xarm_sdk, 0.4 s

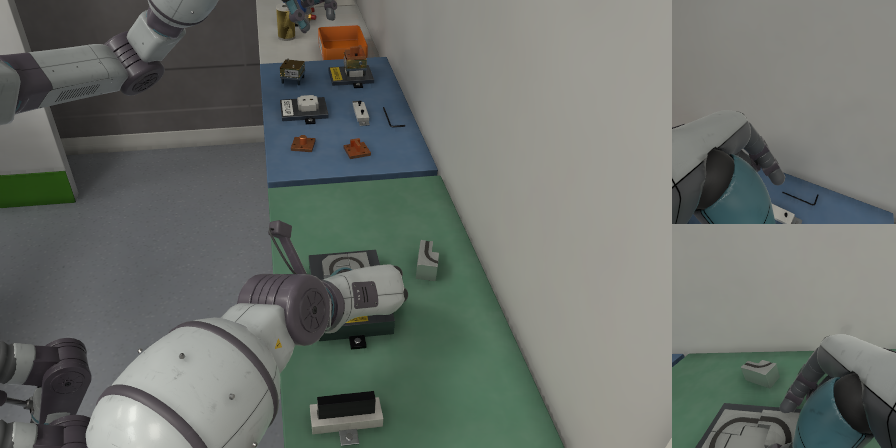R 676 -310 53, 20 64 -74, 96 -28 2, 21, tips 22 30 153, 23 85 155, 9 56 79. L 810 240 269, 24 -42 -87, -90 -44 -3, 34, tips 21 -21 153, 21 -95 154, 8 -55 93. Camera 392 -910 718, 29 72 -63, 93 -37 0
right.set_servo_cartesian([675.8, -310.1, 52.8, 178.3, -42.5, 74.9])
right.set_gripper_position(149)
right.move_thumb(21.9, 29.5, 152.9)
right.move_index(22.9, 85.5, 154.8)
right.move_middle(8.8, 56.2, 78.9)
left.set_servo_cartesian([810.0, 240.4, 268.8, -178.0, -28.9, -64.7])
left.set_gripper_position(243)
left.move_thumb(21.1, -20.6, 152.8)
left.move_index(21.5, -95.4, 154.1)
left.move_middle(8.4, -54.6, 92.9)

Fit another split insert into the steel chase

right.set_servo_cartesian([675.8, -308.8, 47.3, 178.2, -42.5, 75.0])
right.set_gripper_position(40)
right.move_thumb(24.3, 49.5, 148.7)
right.move_index(25.6, 66.0, 150.0)
right.move_middle(8.8, 56.3, 78.9)
left.set_servo_cartesian([809.5, 241.0, 269.0, -178.0, -29.0, -64.8])
left.set_gripper_position(244)
left.move_thumb(21.0, -20.5, 152.8)
left.move_index(21.6, -96.1, 154.1)
left.move_middle(8.6, -54.7, 92.6)
